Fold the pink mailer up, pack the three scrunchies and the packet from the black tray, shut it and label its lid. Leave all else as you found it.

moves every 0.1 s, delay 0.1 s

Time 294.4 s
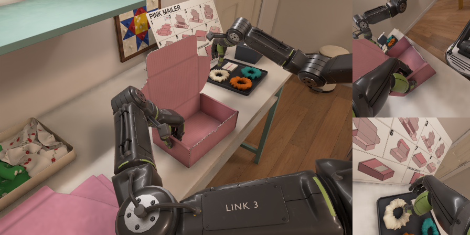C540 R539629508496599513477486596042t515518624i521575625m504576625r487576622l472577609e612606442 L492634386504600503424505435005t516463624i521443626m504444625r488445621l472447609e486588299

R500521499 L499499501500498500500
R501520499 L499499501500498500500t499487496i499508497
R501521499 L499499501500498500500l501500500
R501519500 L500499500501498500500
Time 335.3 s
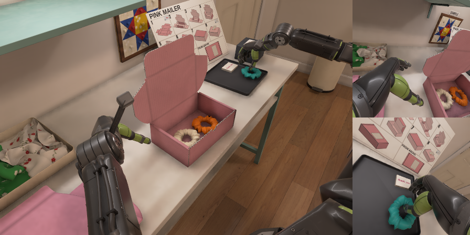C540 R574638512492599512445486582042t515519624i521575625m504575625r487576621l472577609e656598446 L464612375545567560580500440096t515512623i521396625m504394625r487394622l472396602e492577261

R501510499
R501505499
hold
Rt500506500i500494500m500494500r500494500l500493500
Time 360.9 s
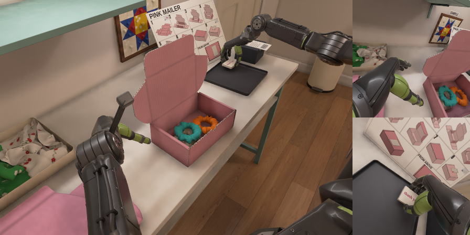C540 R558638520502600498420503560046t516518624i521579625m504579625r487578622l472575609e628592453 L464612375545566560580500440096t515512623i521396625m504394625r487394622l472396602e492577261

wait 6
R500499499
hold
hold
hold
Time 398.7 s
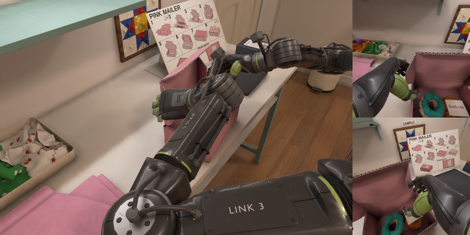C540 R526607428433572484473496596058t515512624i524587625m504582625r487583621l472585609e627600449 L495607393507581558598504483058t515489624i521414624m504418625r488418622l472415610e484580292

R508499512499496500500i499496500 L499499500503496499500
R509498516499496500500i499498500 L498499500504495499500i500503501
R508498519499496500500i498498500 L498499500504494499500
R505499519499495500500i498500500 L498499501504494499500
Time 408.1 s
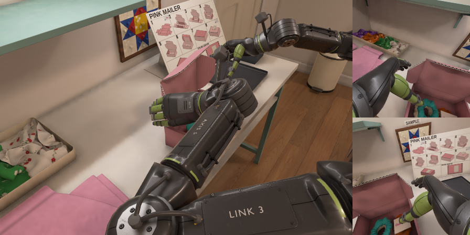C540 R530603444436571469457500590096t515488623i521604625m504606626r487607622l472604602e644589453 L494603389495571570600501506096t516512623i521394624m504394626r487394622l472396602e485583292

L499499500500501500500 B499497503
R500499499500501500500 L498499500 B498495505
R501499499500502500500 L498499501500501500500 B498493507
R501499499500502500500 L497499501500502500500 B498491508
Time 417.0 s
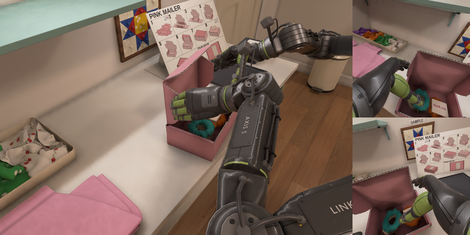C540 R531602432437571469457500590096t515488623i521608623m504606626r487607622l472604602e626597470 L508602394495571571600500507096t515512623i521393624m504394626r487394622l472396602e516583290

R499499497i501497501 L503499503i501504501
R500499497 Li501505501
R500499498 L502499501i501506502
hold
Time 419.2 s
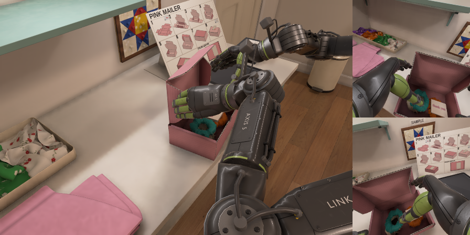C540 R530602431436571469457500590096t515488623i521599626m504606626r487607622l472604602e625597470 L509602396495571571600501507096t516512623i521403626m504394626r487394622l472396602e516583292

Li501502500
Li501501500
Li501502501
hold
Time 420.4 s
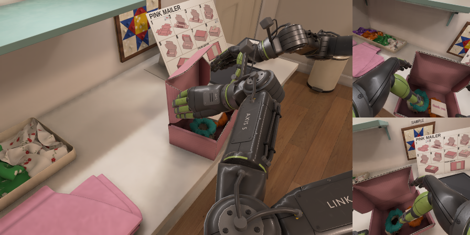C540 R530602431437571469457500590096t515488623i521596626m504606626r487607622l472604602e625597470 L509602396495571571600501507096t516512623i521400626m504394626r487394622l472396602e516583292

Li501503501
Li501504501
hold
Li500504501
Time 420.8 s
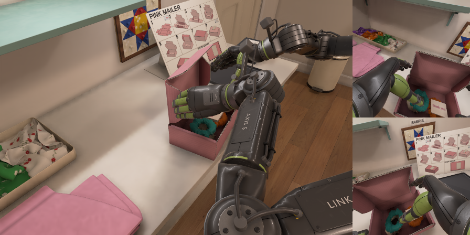C540 R530602431437571469457500590096t515488623i521596627m504606626r487607622l472604602e625597470 L509602396495571571600501507096t516512623i521401626m504394626r487394622l472396602e516583292

Ri500499500
Ri501500500
hold
hold
Ri500501500
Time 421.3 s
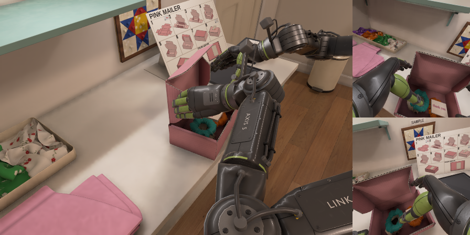C540 R530602431437571469457500590096t515488623i521596627m504606626r487607622l472604602e625597470 L509602396495571571600501507096t516512623i521402626m504394626r487394622l472396602e516583292

hold
Ri500502499
hold
Ri501502499
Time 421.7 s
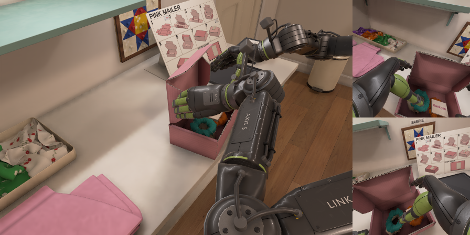C540 R530602431437571469457500590096t515488623i520598626m504606626r487607622l472604602e625597470 L509602396495571571600501507096t516512623i521403626m504394626r487394622l472396602e516583292

Ri501501500 Li501502500
Ri501499500 Li501501500
hold
Ri501497501
Ri501496501
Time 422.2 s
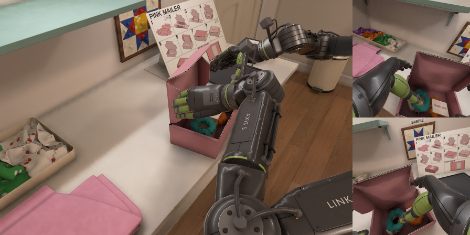C540 R530602431437571469457500590096t515488623i521600625m504606626r487607622l472604602e625597470 L509602396495571571600500507096t516512623i521403626m504394626r487394622l472396602e516583292

Ri501495501 Li500502501
Ri500495501
hold
Ri500496501 Li500502500
Li500501500
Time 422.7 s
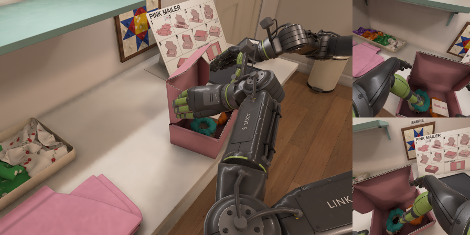C540 R530602431437571469457500590096t515488623i521597626m504606626r487607622l472604602e625597470 L509602396495571571600501507096t516512623i521403627m504394626r487394622l472396602e516583292

hold
Li500502500
Li500502500
Li501500500
hold
Li500501500
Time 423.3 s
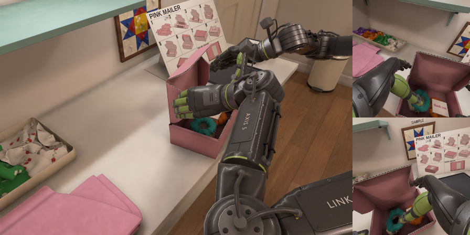C540 R530602431437571469457500590096t515488623i521595626m504606626r487607622l472604602e625597470 L509602396495571571600500507096t516512623i521402626m504394626r487394622l472396602e516583292

hold
hold
Li501503501
Li501504501
hold
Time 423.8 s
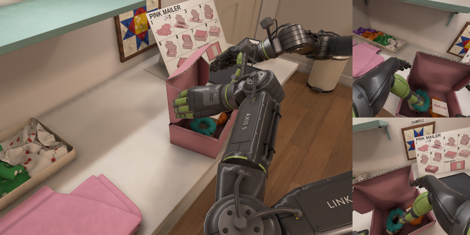C540 R530602431437571469457500590096t515488623i521595627m504606626r487607622l472604602e625597470 L509602396495571571600500507096t516512623i521401626m504394626r487394622l472396602e516583292

Li500504501
Li500504501
hold
Ri501499500
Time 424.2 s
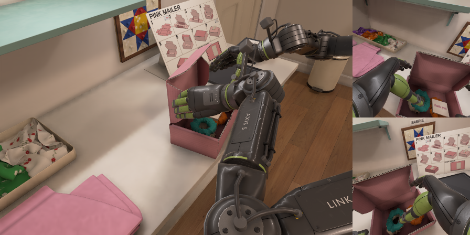C540 R530602431437571469457500590096t515488623i521595627m504606626r487607622l472604602e625597470 L509602396495571571600500507096t516512623i521403626m504394626r487394622l472396602e516583292

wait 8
Ri500498501
Li501502500
hold
hold
hold
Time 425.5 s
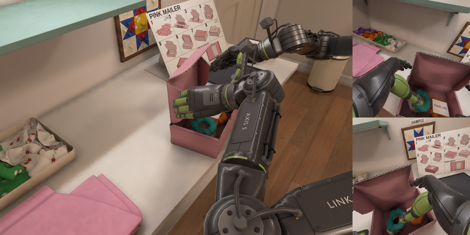C540 R530602431437571469457500590096t515488623i521595627m504606626r487607622l472604602e625597470 L509602396495571571600500507096t516512623i521404626m504394626r487394622l472396602e516583292

R502500498500501500500i500499500 L503500500
R504502496i501500500 L505501499i500502501
R505503495501502501500i500501500 L507502498i500503501
R506504495501503501500 L508503498500499500500
R506504495500503501500i500501500 L509503498
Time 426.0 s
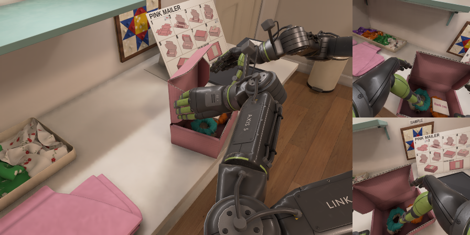C540 R531603430436571471458500591096t515488623i521596627m504606626r487607622l472604602e624598469 L511603395495571571600501507096t516512623i521403626m504394626r487394622l472396602e516583292

R507505495500503500500i501502499 L510504498501499501500
R507506495500503500500i501502499 L510505497501499501500
R507506495500503501500i501502499e499504498 L510506497500499500500i500502500
R508507495i500506499 L509505497500499500500
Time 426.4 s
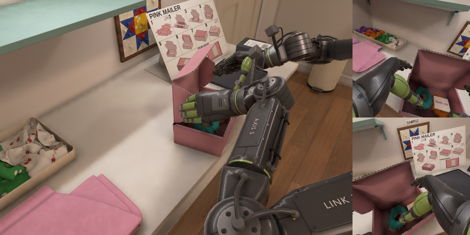C540 R533605428434570474462499593096t515488623i521598626m504606626r487607622l472604602e624601468 L514605395493570571600501509096t516512623i521405627m504394626r487394622l472396602e516586292

R510507496i500506499 L509505496500498501500
R511508497i500505499 L509505495i500500501e501503501
R511509499 L510507495i500500501
R511510499501500501500 L509508495i500499500
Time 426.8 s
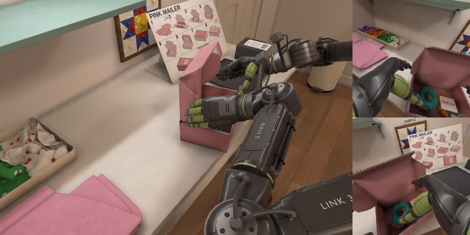C540 R537609426433570475464499593096t515488623i521605625m504606626r487607622l472604602e626602467 L518608393491570571599502511096t516512623i521405627m504394626r487394622l472396602e517588293

R510510498 L508508495501499501500i500497499
R509510498 L507508496i500495498
R508509499 L507509496i500491497
R508510500 L507509497i500490497
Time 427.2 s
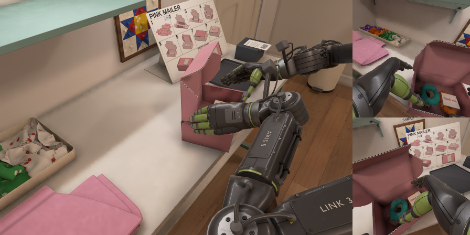C540 R541613426432569476464498593096t515488623i521605625m504606626r487607622l472604602e631605467 L521611391489569571599503512096t516512623i521406627m504394626r487394622l472396602e518591293

R508510500500500501500 L507509497i500491497
R507510500 L507508498500501501500i500493498
R506508500501500501500e508499501 L506507498e501502499
R505507500 L505507497
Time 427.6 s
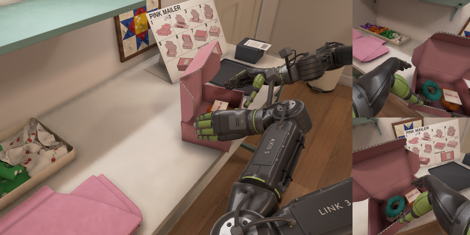C540 R544618426432569476464498593096t515488623i521605625m504606626r487607622l472604602e636606467 L524616390489569571599503512096t516512623i521398626m504394626r487394622l472396602e519594292

R504506500 L504506497
R503505500 L503505498
R503504499 L502503499
hold
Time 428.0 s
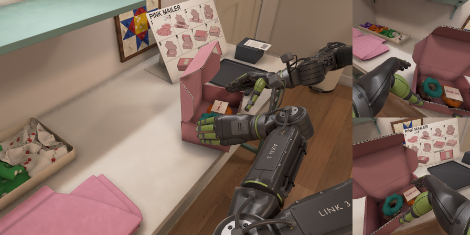C540 R546621426431569476464497593096t515488623i521605625m504606626r487607622l472604602e639606468 L525619389489569571599504511096t516512623i521395624m504394626r487394622l472396602e520595291

hold
hold
hold
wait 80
R505490506500496500500t500502501i500499501m500498500r500497500l500499501 L495496491501503500500t500497501i500502501m500502500r500502499l500502501
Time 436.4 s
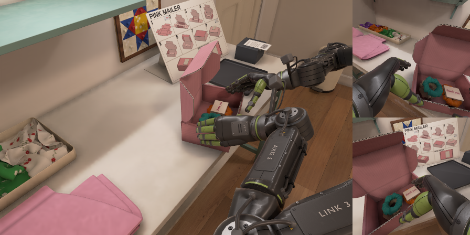C540 R546622426431569476464497593096t515488623i521605625m504606626r487607622l472604602e639606468 L525619389489569571599504511096t516512623i521395624m504394626r487394622l472396602e520595291

R509480515500492500500t500506502i500495501m500495500r500495500l500497502 L488492482501508499500t500495502i500503501m500501500r500506499l500504502
R511475525500488499500r500495500 L482486478500513499500t499497501i500504501m500504500r500504500l500502501
R509476534499484498500t500507501i500494500m500496500r500495500l500496502 L479482480500516498500t500493501i500506501m500510500r500505500l500505503
R504479543499481498500t500504500i500495500m500496500r500495500l500496502 L475481487501517497500t500495500i500505500m500504500r500506500e511463457
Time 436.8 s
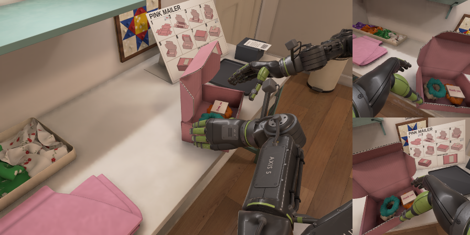C540 R549616432435569469455497589094t515492624i521600625m504602626r487602622l472602604e649596473 L521617383498569572600502501096t515509624i521398625m504396626r487398621l472399604e521588277

R499482548499481498500t500508500i500496500m500490500r500495500l500492504 L472482495501517497500t500491500i500509500m500508500r500505500
R493486546499482499500t500503500i500495500m500496500r500495500e521467503 L470484501500516498500t500497500i500503500m500504500r500505500l500503501
R487489542499483500500t500505500i500495500m500494500r500495500l500497501 L468484505501515498500t500496500i500503500m500506500r500505500l500504502
R482491534499483499500i500496500m500495500r500495500l500497501 L469487507501514498500t500496500i500503500m500505500r500505500l500502501
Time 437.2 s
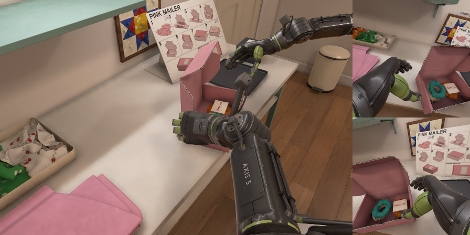C540 R549608452450571450430500571079t515500625i521593626m504595626r487595622l472593608e664578477 L509609381521568570596498473079t515500625i521406626m504406626r488406621l472404607e525575264

R478492526499482499500t500505500i500495500m500493500r500493500l500495501 L471490508501514498500m500505500r500505500l501507502
R475492520499481499500t500508500i500495500l500493501 L475492512501513498500t500496500i500503500m500505500r500505500l501504501
R473494517499481499500t500505500i500495500m500495500r500495500l500493501 L479493516500511499500t500496500i500503500m500505500r500505500l500504501
R470496514500480499500t500508500i500495500m500495500r500495500l500495500 L484494522500510499500t500496500i500503500l500502501
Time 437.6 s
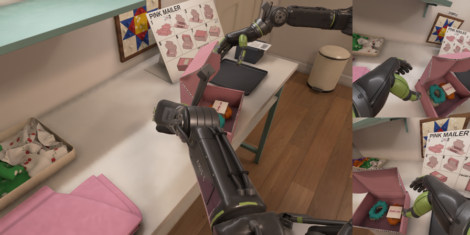C540 R539605463467570437413503549065t515507625i521587625m504588626r487588622l472587609e655578479 L497605385537566565589495454069t515496625i521410626m504412626r488412621l473410609e522570268

R469497512500481499500t500504500i500495500m500495500r500495500l500495500 L487495526500509499500t500496500i500503500m500503500r500503500l500503501
R469496507500483499500i500495500m500495500r500495500 L491497524501508499500t500497500i500503500
R469496500500485499500t500502500i500495500m500495500r500495500l500498500 L494499519501507499500i500503500
R474497494500488499500t500503500i500496500m500495500r500495500l500499500 L497499511500504500500t500496500i500501500m500502500
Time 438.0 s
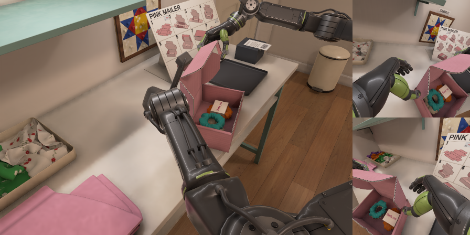C540 R526604467486570429403505524054t515512625i521581625m504581626r487582622l472581609e632582477 L492604396546565560582494443061t515491625i520414626m504416626r488416621l473413610e517570280

R480497492500491499500r500497500 Lt499500500m500500499
R489498495500495500500t500500499m500499500 Lt500497500i500501500m500501500
Rt500506499i500496499m500498499 Lt500501500m500499500
Rt500502500i500499500m500500499
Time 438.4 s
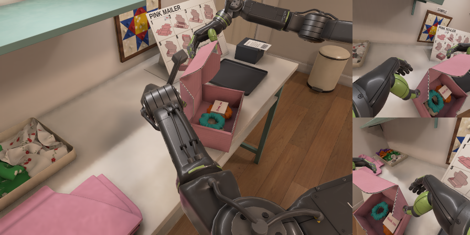C540 R519604465496569428401506512048t515514624i521577625m504577626r487578622l472580609e616581472 L491604398548565559581494441058t515489625i520415626m504417625r488416621l473413610e516571283

R501499500i500501500
Rt500501500i500499500m500498500r500498500l500496500 Lt500498500i501501500m500503500r500502500l500501500
R503499496t500505500i500495500m500496501r500495500l500494500 L505499500t500496500i501504500m500505500r500505500l500504500
R506499491r500495500l500494500 L510498501t500496500m500505500r500505500
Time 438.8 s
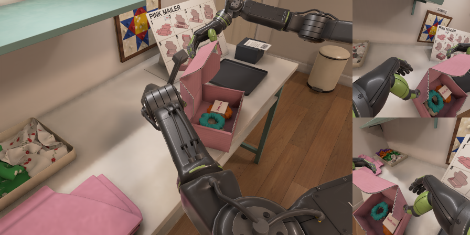C540 R519604465495569428401506512045t515517624i521576625m504577625r487578622l472579609e615581472 L491604398548566559581494441058t515490625i521416626m504417625r488416621l473414610e516571283

R506498490t500505500i500496500m500495500r500495500l500495500 L511498502t500496500i500504500m500505500r500505500l500503500
R503498491t500501500i500499500m500499500r500496500 L509498503t500500499i500501500m500501500l500504500e499496502
R501498494t500508498i500496499m500497499 L507499503t500491499i500505499m500502499
R501499495t501517496i500491498m500495498 L506499503t501482497i499510499m500505499
